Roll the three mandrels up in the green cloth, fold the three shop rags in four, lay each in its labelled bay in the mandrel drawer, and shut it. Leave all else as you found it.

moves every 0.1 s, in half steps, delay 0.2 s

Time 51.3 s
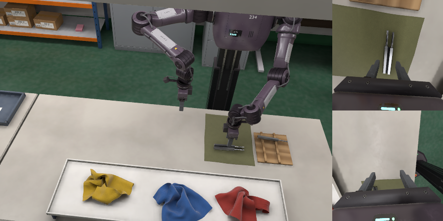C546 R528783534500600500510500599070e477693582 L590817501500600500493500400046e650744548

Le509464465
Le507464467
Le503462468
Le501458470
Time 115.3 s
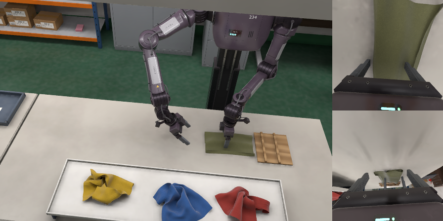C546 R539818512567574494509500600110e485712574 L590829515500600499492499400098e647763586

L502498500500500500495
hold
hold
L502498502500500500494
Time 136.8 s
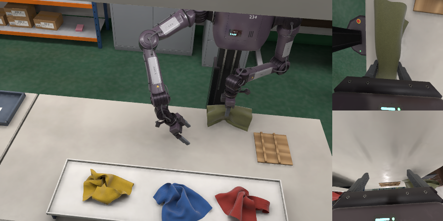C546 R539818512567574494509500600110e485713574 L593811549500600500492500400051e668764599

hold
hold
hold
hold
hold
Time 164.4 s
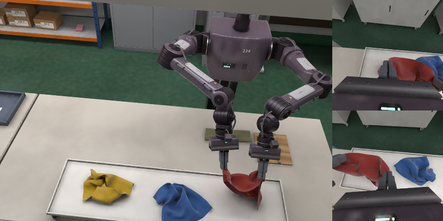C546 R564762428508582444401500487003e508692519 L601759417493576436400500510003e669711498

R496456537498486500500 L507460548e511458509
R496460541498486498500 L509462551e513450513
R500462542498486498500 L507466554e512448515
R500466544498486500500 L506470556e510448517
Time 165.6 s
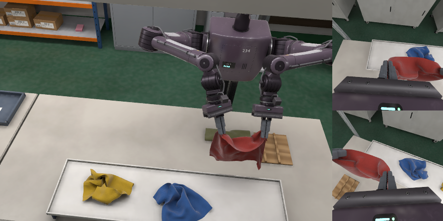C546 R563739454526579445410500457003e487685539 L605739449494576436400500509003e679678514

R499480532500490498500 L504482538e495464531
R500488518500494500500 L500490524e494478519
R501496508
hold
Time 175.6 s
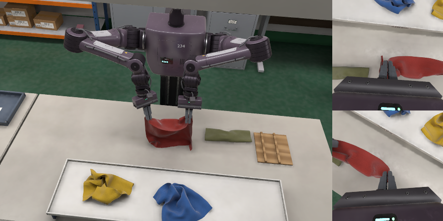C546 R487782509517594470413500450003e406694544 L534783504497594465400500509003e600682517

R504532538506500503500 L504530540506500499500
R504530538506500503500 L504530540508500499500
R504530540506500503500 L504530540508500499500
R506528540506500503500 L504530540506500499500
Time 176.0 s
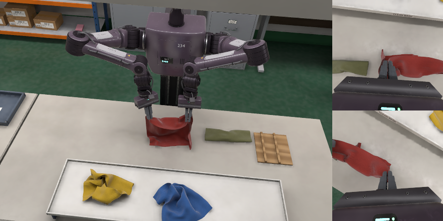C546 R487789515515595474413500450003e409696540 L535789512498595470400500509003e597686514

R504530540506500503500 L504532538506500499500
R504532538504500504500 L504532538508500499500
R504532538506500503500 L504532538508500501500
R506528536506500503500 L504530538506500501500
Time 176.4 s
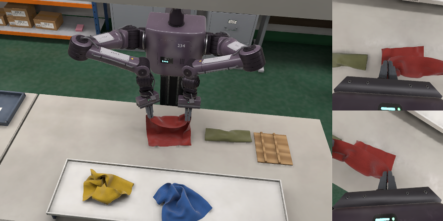C546 R488796524513597478413500450003e413699535 L536796520498597475400500509003e593690511

R505522530504500504500 L505522532506500499500
R502516524 L502516522
R501508514502500502500 L499508512
hold
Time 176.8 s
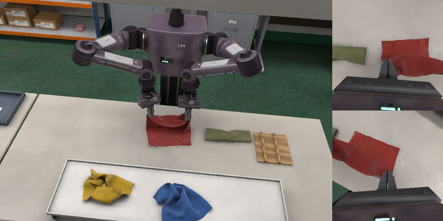C546 R489801530510598482413500450003e417702531 L536802526498598479400500509003e590695508

hold
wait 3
R500500500 L502500500
hold
hold
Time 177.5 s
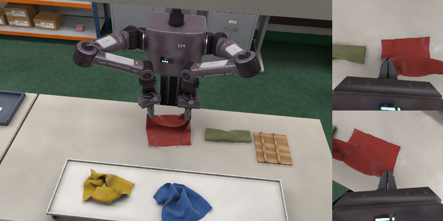C546 R489802530510598482413500450003e417702530 L536802526498598479400500509003e590695508

hold
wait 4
R500490500 L502490500502500500500e507488507
R500478496 L502480496
R499466494502500502500 L503466494502500500500
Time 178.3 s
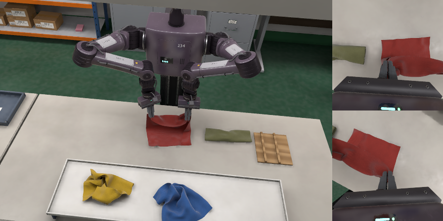C546 R489801530510598482413500450003e417702531 L536801526498598480400500509003e590694509

R499458492504500502500e496466517 L503458494504500500500
R497454492504500502500 L503454492504500500500
R497454494504500504500 L503454490504500500500
R495456494 L503454490504500500500
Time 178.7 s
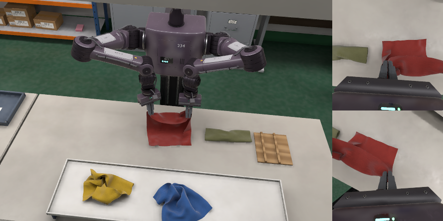C546 R488792528509598484413500450003e415695534 L537793524498598482400500509003e597688513

R495456494504500502500 L503456492504500500500
R496454498504500502500 L502456496504500500500
R498454502502500502500 L502456500504500500500
R501456506502500504500 L505456506504500500500
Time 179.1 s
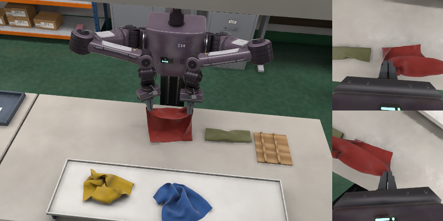C546 R487781527507599487413500450003e413690539 L537782522498599486400500509003e603684518

R503456510504500504500 L503456510504500500500e521502512
R503456512504500502500 L503456512504500500500e520522500
R501456512504500502500 L503456514504500500500e518524496
R501456514e499490510 L503456514504500500500e512512501
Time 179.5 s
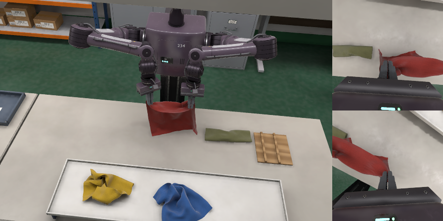C546 R488772528506599490413500450003e413685542 L538772523498599489400499509003e609684521

R502454516504500502500e499490510 L501456514504500500500
R502454518504500504500e502474520 L500456516504500498500e506476520
R502454516e505462530 L500456516504500498500e505464528
R502456516504498502500e503460534 L502456518504500500500e509460533
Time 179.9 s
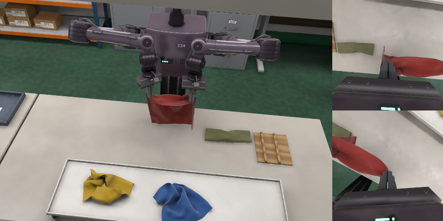C546 R488762531504600493413499450003e413681546 L538762526499600491400500509003e611683523

R500456516e502462536 L502456518504500500500e512462537
R499464512504500502500e503476526 L501464514504500500500e507472531
R501474510 L499474510504500500500e504482522
L498486504e501490510
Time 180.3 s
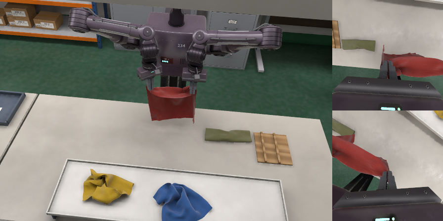C546 R488753534503600495413500450003e413673553 L539754529499600494400500509003e613675531

R500496502 L500496502
hold
hold
hold
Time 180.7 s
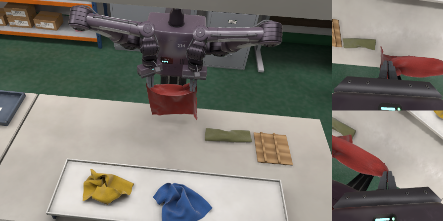C546 R488752534503600496413500450003e413673554 L539753529500600495400500509003e613673532

hold
R500500502
hold
hold
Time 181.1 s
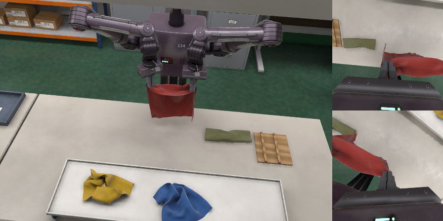C546 R488752534503600495413500450003e413673554 L539753529500600495400500509003e613673532

L500498502
hold
hold
hold
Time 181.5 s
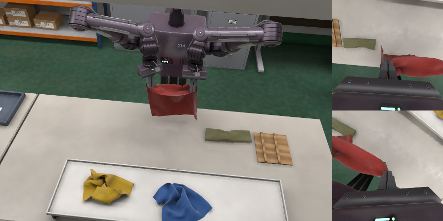C546 R488752534503600495413500450003e413673554 L539753529500600495400500509003e613673532

hold
hold
hold
hold
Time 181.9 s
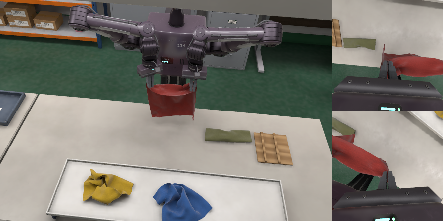C546 R488752534503600495413500450003e413673554 L539753529500600495400500509003e613673532

hold
hold
hold
hold
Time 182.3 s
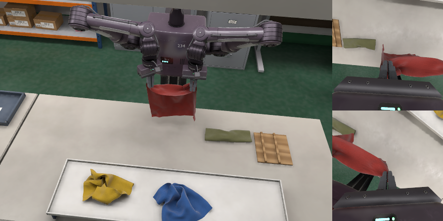C546 R488752534503600495413500450003e413673554 L539753529500600495400500509003e613673532

hold
hold
hold
hold
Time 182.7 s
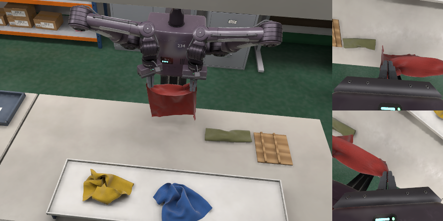C546 R488752534503600495413500450003e413673554 L539753529500600495400500509003e613673532

hold
hold
hold
R496504500500500502500 L496504500
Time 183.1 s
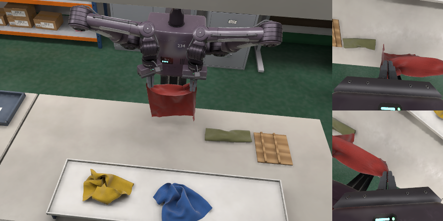C546 R488752534503600495413500450003e413673554 L539753529500600495400500509003e613673532

R492510499502500502500 L492508499502500500500e490492499
R488516497504500502500e500498500 L488514497506500499500e484486500
R483520496506500503500e505492506 L484520498506500499500e479492490
R481522496506500503500e504496500 L482522498506500499500
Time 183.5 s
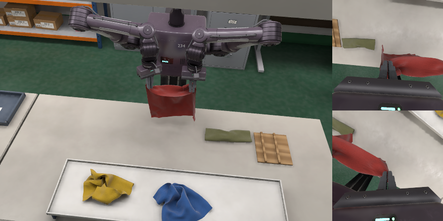C546 R486755533501600498413500450003e413673554 L537755528500600498400500509003e611672532

R481522496506500503500e499506494 L481520496506500499500
R481520496504500504500 L481518494506500499500
R479518494502500504500 L479516492506500501500
R477514492 L477514492
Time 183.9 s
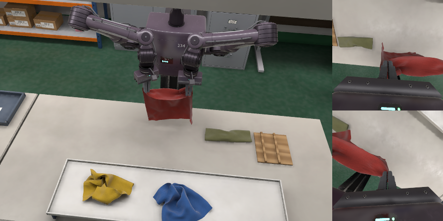C546 R482760532499600502414500450003e413673553 L533760527501600502400501509003e606672528

R477514492 L477514492500500500500
R477512492500500500500 L475512492
R475512492e489502513 L475512492
R477512488498500500500e494494519 L477514490
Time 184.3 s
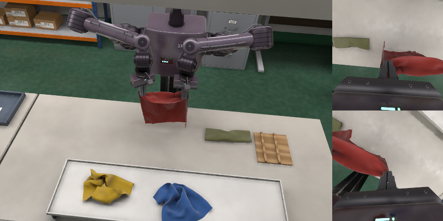C546 R476763529498600503413500450003e410676554 L527763524500600504400500509003e600673523

R480514484496500498500e491500513 L481514486496500500500
R482516480494500497500 L482516482492500501500
R482520476491500495500 L484518477490500503500
R483522472489500495500 L485522473488500501500
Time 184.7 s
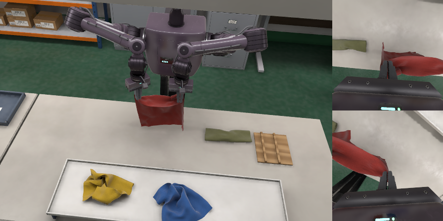C546 R472766526499600500413500450003e408676557 L523766521500600501400500509003e594674520

R487520469489500495500 L487524469486500501500
R491518471489500493500 L489524469486500501500
R491520473489500493500 L491522471488500501500
R489524471487500495500 L489522471488500501500
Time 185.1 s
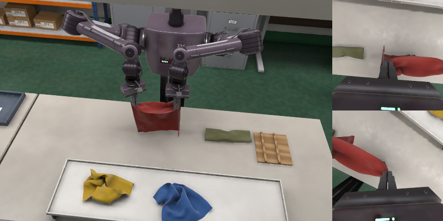C546 R468771519504600493413500450003e403682558 L519772514500600492400500509003e589675518

R487526469487500495500 L489524469486500503500e477504492
R489528469489500493500e482534500 L491528467486500503500
R493530467489500493500e482542498 L494532464488500501500
R497532466487500495500e485544495 L495534466488500501500e484528481
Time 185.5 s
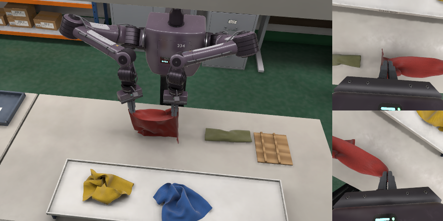C546 R465777512509598485414500450003e399688559 L517778507498598482400500509003e584676516

R496532464487500495500e487538495 L495532466486500501500e484530481
R497532466489500493500e488536497 L495532468486500501500
R495532468489500493500e488534501 L495532470486500501500
R495530468487500493500e490536503 L495530468486500501500
